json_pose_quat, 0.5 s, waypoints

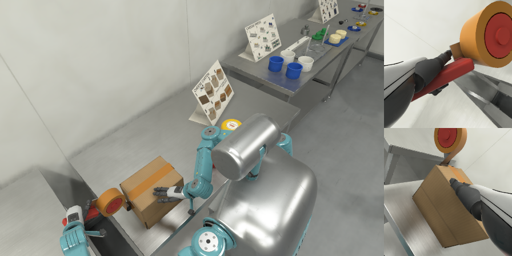R 344 101 949, 9 2 -100, 97 23 9, 32, tips 55 104 74, 27 146 94, 4 155 100. L 558 417 1039, 36 2 -93, -85 41 -32, 0, tips 66 -95 79, 21 -37 75, 5 -41 68. Base. Camera -83 457 1946, 47 -54 -70, -78 -62 -4
{"right": {"position": [0.344, 0.101, 0.949], "rotation": [0.029, 0.619, 0.784, 0.037], "gripper": 0.032, "thumb": [0.055, 0.104, 0.074], "index": [0.027, 0.146, 0.094], "middle": [0.004, 0.155, 0.100]}, "left": {"position": [0.558, 0.417, 1.039], "rotation": [0.160, -0.533, 0.826, -0.093], "gripper": 0.000, "thumb": [0.066, -0.095, 0.079], "index": [0.021, -0.037, 0.075], "middle": [0.005, -0.041, 0.068]}, "base": [0.000, 0.000, 0.000]}

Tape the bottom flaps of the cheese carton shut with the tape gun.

{"right": {"position": [0.343, 0.101, 0.943], "rotation": [0.016, 0.617, 0.787, 0.020], "gripper": 0.015, "thumb": [0.056, 0.104, 0.074], "index": [0.027, 0.144, 0.097], "middle": [0.006, 0.140, 0.114]}, "left": {"position": [0.561, 0.444, 1.051], "rotation": [0.151, -0.535, 0.825, -0.105], "thumb": [0.064, -0.096, 0.080], "index": [0.022, -0.038, 0.066], "middle": [0.005, -0.043, 0.060]}}
